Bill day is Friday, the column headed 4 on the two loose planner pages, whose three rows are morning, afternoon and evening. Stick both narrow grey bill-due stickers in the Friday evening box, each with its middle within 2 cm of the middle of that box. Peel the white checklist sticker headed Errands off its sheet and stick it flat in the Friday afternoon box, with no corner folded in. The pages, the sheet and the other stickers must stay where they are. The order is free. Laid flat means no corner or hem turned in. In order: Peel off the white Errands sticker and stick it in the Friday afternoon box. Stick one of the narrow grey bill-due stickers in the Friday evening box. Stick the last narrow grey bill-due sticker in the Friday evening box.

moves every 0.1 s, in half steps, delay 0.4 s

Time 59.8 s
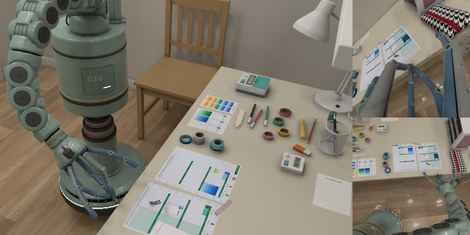C536 R460692422570565470441576526000t500496693i603467689m504505693r496505693l397467689e405598475

hold
hold
hold
hold
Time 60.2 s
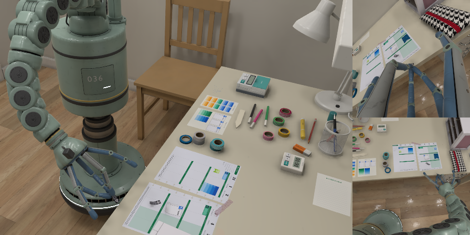C536 R460692422570565470441576526000t500496693i603467689m504505693r496505693l397467689e405598475

hold
hold
hold
hold
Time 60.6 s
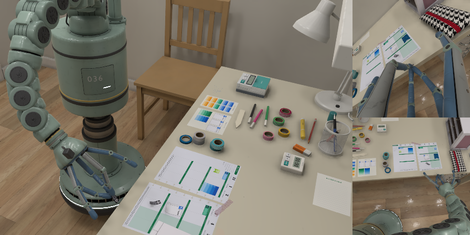C536 R460692422570565470441576526000t500496693i603467689m504505693r496505693l397467689e405598475

hold
hold
hold
hold
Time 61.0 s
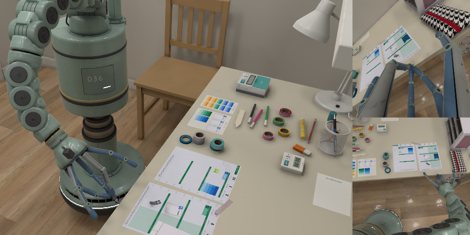C536 R460692422570565470441576526000t500496693i603467689m504505693r496505693l397467689e405598475

hold
hold
hold
hold
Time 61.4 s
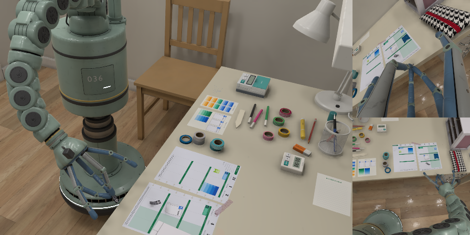C536 R460692422570565470441576526000t500496693i603467689m504505693r496505693l397467689e405598475

hold
hold
hold
hold
